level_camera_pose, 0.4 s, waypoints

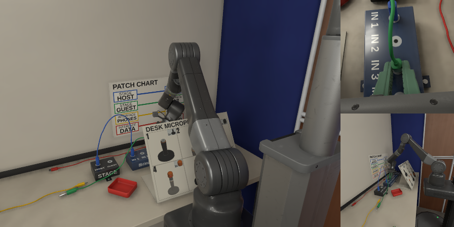R -86 559 1047, -54 79 -30, -48 0 88, 14. Base. Camera 631, 0 34 94, 100 -1 0
R478640512446579470452500588014 B500500500

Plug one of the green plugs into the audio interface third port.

R479640512446579470452500588034
